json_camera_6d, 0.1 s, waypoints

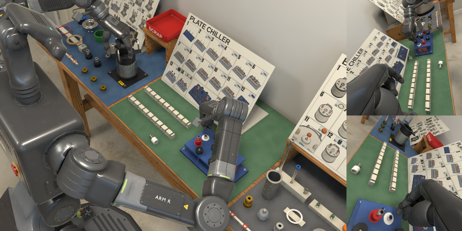R 113 37 1297, 0 62 78, -38 -72 57, 0, tips 15 60 116, 22 44 123, 5 41 120, -10 43 56, -22 42 51. L -192 -219 1357, 2 76 65, -95 -19 25, 43, tips 15 -8 124, 15 -89 125, 6 -44 74, -10 -40 66, -21 -39 59. Base. Camera 1103, 0 -67 -75
{"right": {"position": [0.113, 0.037, 1.297], "rotation": [-0.923, 0.301, -0.239, -0.384, -0.723, 0.574], "gripper": 0.000, "thumb": [0.015, 0.060, 0.116], "index": [0.022, 0.044, 0.123], "middle": [0.005, 0.041, 0.120], "ring": [-0.010, 0.043, 0.056], "little": [-0.022, 0.042, 0.051]}, "left": {"position": [-0.192, -0.219, 1.357], "rotation": [-0.312, 0.618, -0.722, -0.950, -0.190, 0.248], "gripper": 0.043, "thumb": [0.015, -0.008, 0.124], "index": [0.015, -0.089, 0.125], "middle": [0.006, -0.044, 0.074], "ring": [-0.010, -0.040, 0.066], "little": [-0.021, -0.039, 0.059]}, "base": [0.000, 0.000, 0.000]}

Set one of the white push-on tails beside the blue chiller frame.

{"right": {"position": [0.115, 0.023, 1.306], "rotation": [-0.886, 0.362, -0.290, -0.463, -0.688, 0.559], "gripper": 0.000, "thumb": [0.017, 0.060, 0.116], "index": [0.021, 0.040, 0.121], "middle": [0.005, 0.042, 0.120], "ring": [-0.010, 0.042, 0.056], "little": [-0.021, 0.041, 0.051]}, "left": {"position": [-0.174, -0.184, 1.350], "rotation": [-0.180, 0.571, -0.801, -0.982, -0.063, 0.176], "gripper": 0.026, "thumb": [0.015, -0.021, 0.124], "index": [0.015, -0.076, 0.125], "middle": [0.006, -0.043, 0.075], "ring": [-0.010, -0.040, 0.066], "little": [-0.022, -0.040, 0.059]}, "base": [0.000, 0.000, -0.001]}
